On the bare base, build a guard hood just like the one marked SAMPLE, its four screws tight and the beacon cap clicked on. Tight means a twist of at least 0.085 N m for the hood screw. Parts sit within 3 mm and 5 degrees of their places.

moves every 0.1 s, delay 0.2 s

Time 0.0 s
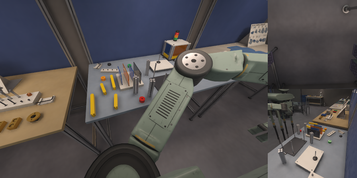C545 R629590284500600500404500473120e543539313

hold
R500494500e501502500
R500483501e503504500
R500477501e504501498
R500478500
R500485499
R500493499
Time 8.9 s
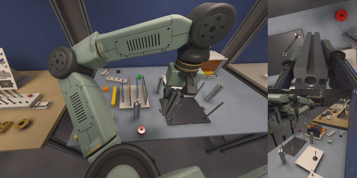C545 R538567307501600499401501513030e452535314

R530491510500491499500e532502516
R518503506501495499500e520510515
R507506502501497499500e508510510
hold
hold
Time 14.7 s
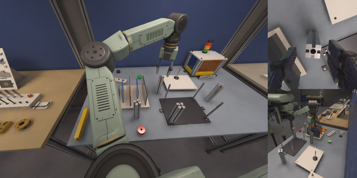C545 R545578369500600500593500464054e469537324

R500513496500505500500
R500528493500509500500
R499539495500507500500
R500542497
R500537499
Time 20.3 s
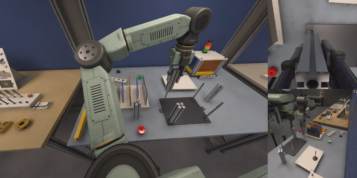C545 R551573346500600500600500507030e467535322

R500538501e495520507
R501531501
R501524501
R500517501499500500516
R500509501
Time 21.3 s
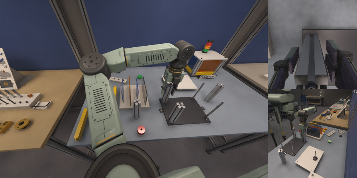C545 R551598346500600499600500507046e463547326

hold
R500484500
R499466500
R499456499
R497456498500499500508
R482465489500495500500
R465475479500490500500
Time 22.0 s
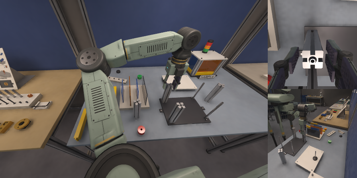C545 R550584346500600499600500507046e464541324

R454483472501487500500e457493473
R451490470500487501500
R448495469499486501500
R448499469499486501500
R449504469499486501500e455509461
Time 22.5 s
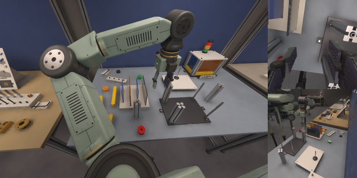C545 R530573333501600500597499526054e448536312

R452508470499487501500e458514461
R461512476499490501500
R472514483499493501500
R485510491499496501500
R495504497
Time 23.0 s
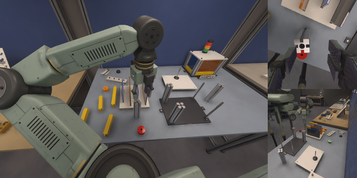C545 R507577319500600501589499547054e426540292

hold
hold
R499515500500499500500
R498530500
R498539499
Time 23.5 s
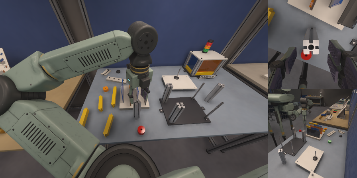C545 R504579317500600500587500549054e422542288

R499538499e493520503
R500533500e495518504
R501526500
R501514500
hold
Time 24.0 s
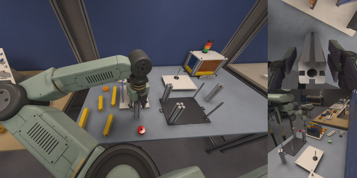C545 R503597317500600500587500549054e419551289

hold
R500500500500500500466
hold
hold
hold
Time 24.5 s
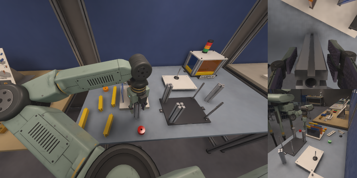C545 R504600317500600500587500549050e419552289

hold
hold
hold
hold
R500498500
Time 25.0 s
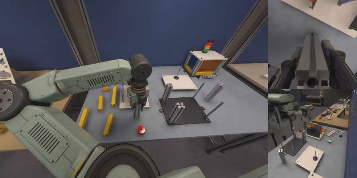C545 R504600317500600500587500549030e419552289

R499487501
R499476501
R499473500
R500476499500500500500
R500486500
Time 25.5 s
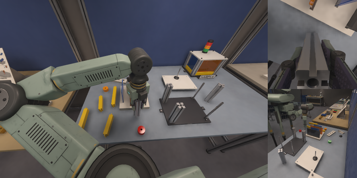C545 R503594317500600500587500549030e419550288

R500495500
hold
hold
R517493505500502500500
R535487511500505500500
R549482514500506500500e539478540
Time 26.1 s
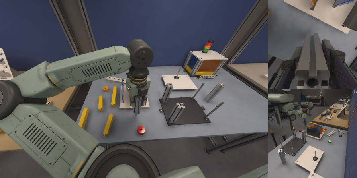C545 R503589317500600500587500549030e420547288

R555480515501507499500e546479540
R558478518501508499500e552490546
R557478520501508499500e554497544
R556481520500507499500e554494535
R557481519500507499500e556488526
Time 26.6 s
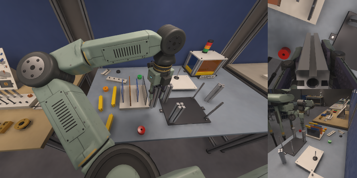C545 R525581324500600500592500540030e442537308

R558480519501507499500e558487520
R557479519502508499500e560497521
R558478519501508499500e564505521
R558479518501507499500e565502513
R558480518501507499500
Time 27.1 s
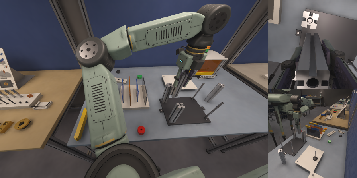C545 R558569335500600500597500526030e472534323

R558479518501508499500
R557478519501508499500
R552482519501507499500
R539492514502505499500
R523502509502503500500
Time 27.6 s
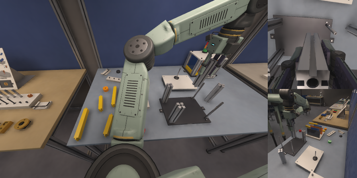C545 R586559344500600499599500514030e508532324

R510504505
hold
hold
hold
R499502500500500499500
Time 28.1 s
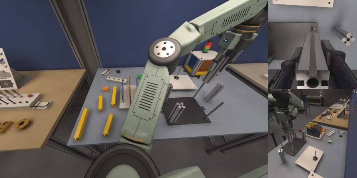C545 R601557349500600500600500507030e523533320

R498505500
R498508500
R499508500
R499505500
hold
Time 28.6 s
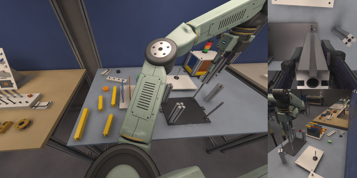C545 R600560349501600500600499507030e521534322

R500505500499500501500
hold
R500504500
R500500500498500502500
R500497500
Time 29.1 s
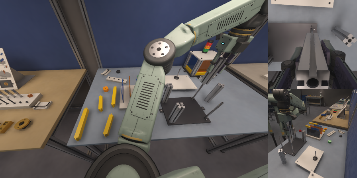C545 R600560349502600501600498507030e520534322

R501495500
R500497500
R500503500
R500507501
hold
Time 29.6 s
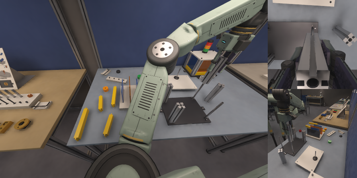C545 R600559349500600499600500507030e523534321

R500501500
hold
hold
R500515501
R500531501
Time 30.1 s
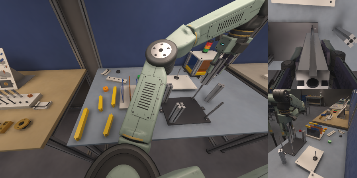C545 R601561349500600499600500507030e522535322

R499541502
R499541502
R499544502
R499543502
R499540502
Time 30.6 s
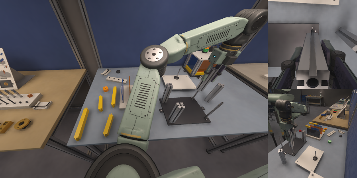C545 R601574349500600499600500507030e517541327

R499533502
R500526502
R500519502500500500516
R500510502
hold
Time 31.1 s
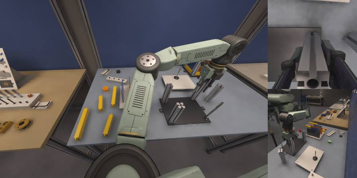C545 R601595349500600499600500507030e513549331

hold
hold
hold
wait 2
R500484499
R500467499
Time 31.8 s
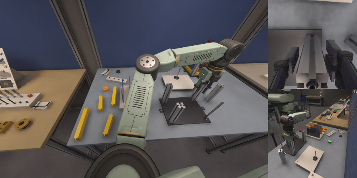C545 R601598349500600499600500507046e513551331

R500456499
R499455499
R500458499
R500463499
R500479499
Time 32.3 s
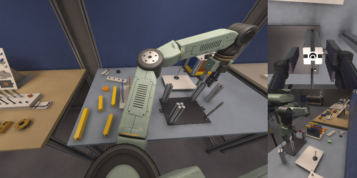C545 R600584349500600499600500507046e515543328

hold
R500500501
hold
hold
B499496500
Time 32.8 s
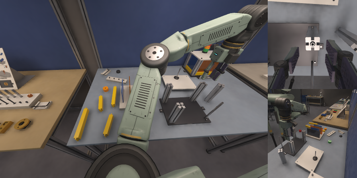C545 R600571349500600499600500507046e518539325

B497489500
B495481501
B493473501
B492467501
B491463501
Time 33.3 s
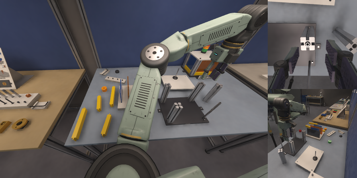C545 R600571349500600499600500507046e518539325

B490461501
B490462501
B491464501
B492466501
B493472501
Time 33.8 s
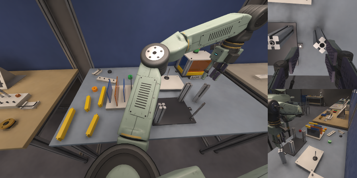C545 R600571349500600499600500507046e518539325

B495478501
B497486500
B498494500
hold
hold
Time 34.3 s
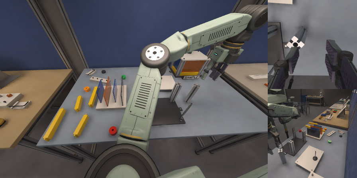C545 R600571349500600499600500507046e518539325

R500500500
hold
hold
hold
R495502500500511500508
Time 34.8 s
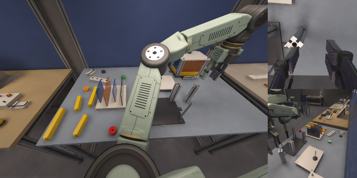C545 R600571349500600499600500507046e518539325

R490505499500523500500
R484508499500534500500
R481510498501539500500
R483513498501534500500
R488514498500524500500
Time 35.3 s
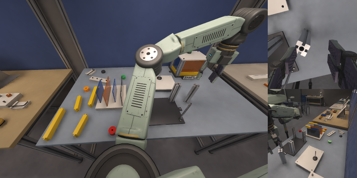C545 R596574348500600500595500470054e513540327

R494510499499514500500
hold
hold
hold
R499515498500502500500
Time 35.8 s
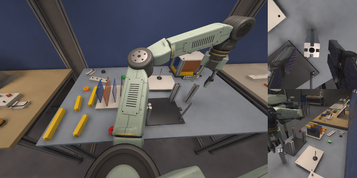C545 R591578348501600500582499442054e506544330

R498531496500504501500
R498539497500503501500
R499539499
R499534500
R500527500
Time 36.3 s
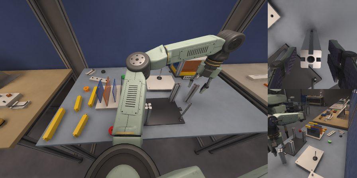C545 R591591346499600500579500439054e504549332

R501516499
hold
hold
R500499500500500499466
hold
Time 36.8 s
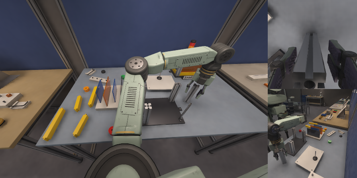C545 R591601346500600500579500439054e503554334

hold
hold
hold
hold
hold
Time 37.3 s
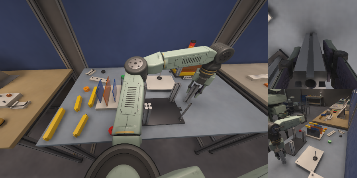C545 R591601346500600500579500439036e502554334

hold
R500499500
R500489501
R499477501
R499472500
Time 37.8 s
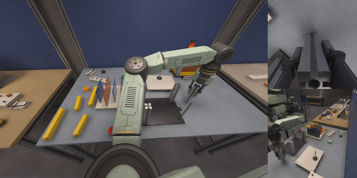C545 R591600346500600500579500439030e502554334

R499474499
R499485500
hold
hold
hold
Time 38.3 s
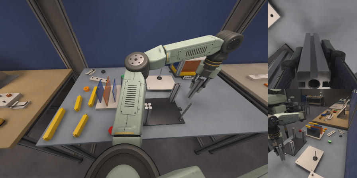C545 R590589347500600500579500439030e503549332

R495485493500506500500
R490471485500512500500e494491497
R485460478500517500500
R482457475500519500500
R480455473499521500500
R479456472499522501500
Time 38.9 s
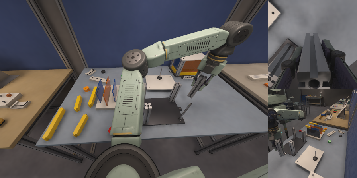C545 R587579341501600500569500428030e500545331

R477463468499524501500
R474471464499525501500
R471478461499526500500
R472484462499525500500e482496498
R480496472499519501500e487499499
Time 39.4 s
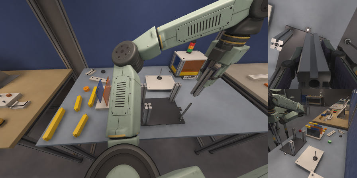C545 R575559325500600499534499406030e493537328

R489505485499510501500
R496506494499504501500
hold
hold
hold
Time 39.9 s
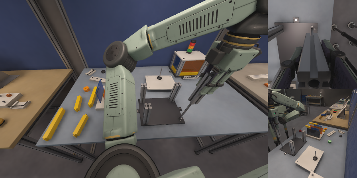C545 R566557313500600499506499400030e487538328

R499502500
R498504500500501500500
R498506500
R499506500
R500506500
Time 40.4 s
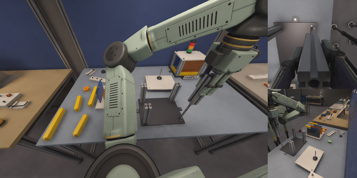C545 R565558312499600499506499400030e487538328

R500505500
R499503500
R499501500
hold
hold
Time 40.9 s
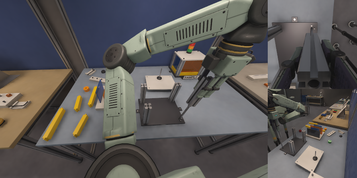C545 R565561312500600498505498400030e486540329

R501515501e491497498
R501531501e487500499
R500540502e488510503
R500541502
R500542501
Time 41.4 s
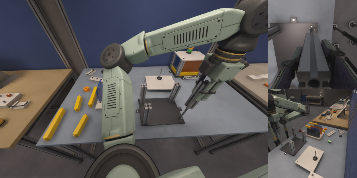C545 R565568313499600498505498400030e483540329

R500542501
R500539501
R499533500
R499525500
R499518500500500500516
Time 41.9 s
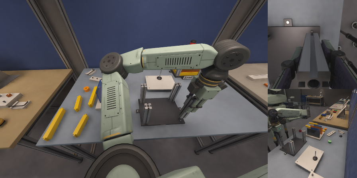C545 R565590313499600498505498400030e480550332

R499509500
hold
hold
hold
hold
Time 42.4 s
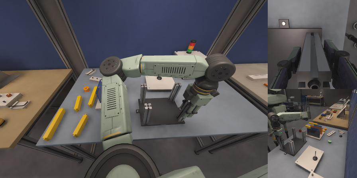C545 R565599313500600498505498400039e478554333

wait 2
R501483500
R502466501
R501455501
R497454500500498500503
R478465499500493499500e481488491
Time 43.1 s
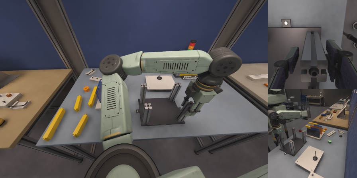C545 R565592313500600498505498400046e479550332

R457479499501487498497e457498488
R443490499501484498500
R439494497501483498500
R438496497501482498500e431500464
R436496499501482498500e430499454
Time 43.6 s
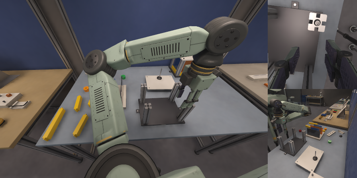C545 R550575312503600500521499402044e464545326

R438495499501483498500e434497444
R438495498501482498500e440502440
R437497498501482499500e445503432
R437500500501482499500e452502424
R439505500501482499500e460502417
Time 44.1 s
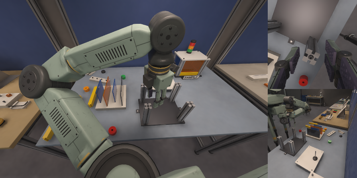C545 R521573311507600504548500412044e429546301

R440510498501482499500e469507418
R440515498502482499500e478509417
R441518498502483499500e486512422
R443521497502484500500e494511426
R443523497503483500500e498519436
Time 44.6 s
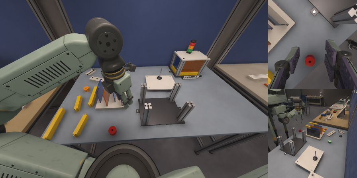C545 R485576311509599510576500435044e410549258

R444524498503484500500e499528449
R443525499503484500500e505521450
R443526498502483500500e509514451
R444525497503483500500e510516459
R444525498503483500500e508521468
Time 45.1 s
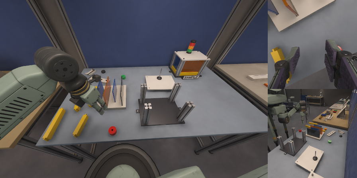C545 R455589309507598517592500460044e409560226

R446526499503484500500e507522476
R464528500502489500500
R483528500
R494520501500498501500
hold
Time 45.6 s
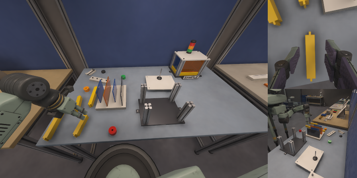C545 R428602308504597522599499487044e413571210

hold
hold
R503514501
R506525501
R505521501
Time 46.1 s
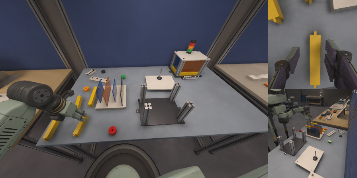C545 R426607309503597522599500488044e413573209

R501509501
hold
hold
R500500500500500500468
hold
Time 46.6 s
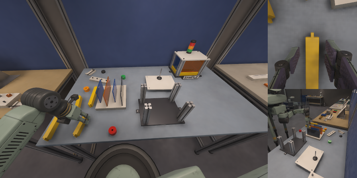C545 R428615309503597522599500488044e413577209

hold
hold
hold
hold
hold
